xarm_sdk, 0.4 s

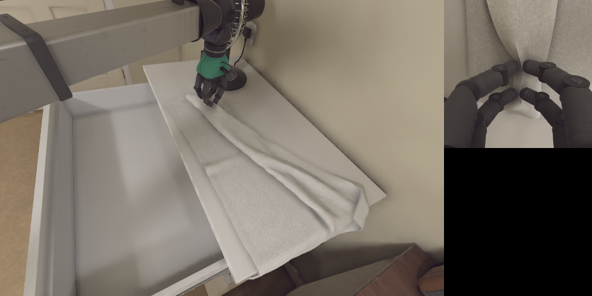R 505 -853 216, 2 0 -100, -26 96 -1, 2, tips 19 -5 148, 18 13 147, -18 9 147, -18 -9 147. Camera 14 -608 602, 55 -37 -75, -43 -89 12
arm.set_servo_cartesian([505.1, -853.2, 216.0, -179.4, 1.2, -164.7])
arm.set_gripper_position(12)
arm.move_thumb(18.5, -5.1, 147.7)
arm.move_index(18.4, 12.7, 147.5)
arm.move_middle(-18.4, 9.4, 146.8)
arm.move_ring(-18.4, -8.5, 147.4)

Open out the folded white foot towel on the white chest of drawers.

arm.set_servo_cartesian([515.1, -899.7, 223.7, -175.3, 13.1, -169.4])
arm.set_gripper_position(0)
arm.move_thumb(18.6, 6.9, 141.8)
arm.move_index(18.4, -3.5, 140.6)
arm.move_middle(-18.4, -5.3, 140.6)
arm.move_ring(-18.4, 7.0, 140.2)
